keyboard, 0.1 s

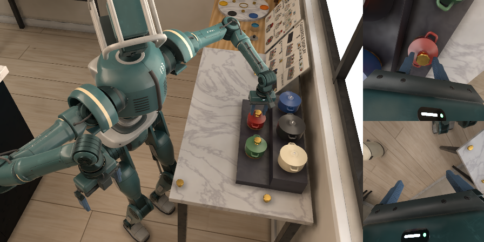R -223 836 459, 0 100 0, 63 0 78, 110. L 370 1101 1025, 0 100 0, -100 0 0, 46. Base. Camera 1216, 1 75 66, 100 -1 0

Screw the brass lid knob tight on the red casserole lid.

L> w1 x40
